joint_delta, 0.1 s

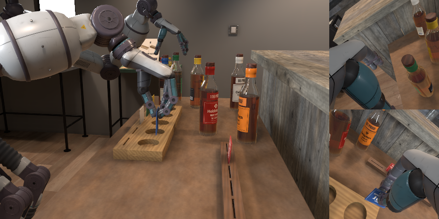R joints 83 73 -39 110 60 -73 37, 740 -470 131, 5 -2 -100, 99 -10 5, 0, tips 21 48 153, 30 64 155, 6 66 153. L joints 89 38 -22 107 44 -108 29, 781 287 237, 0 0 -100, -100 0 0, 119, tips 21 14 152, 30 -130 154, 6 -130 154. Torso joints 356. Camera 765 -1247 335, -1 97 -25, 100 1 0

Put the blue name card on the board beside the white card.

R509508482573480480570501t501513496i499490496m500496498 L506499500499501497500500 T496
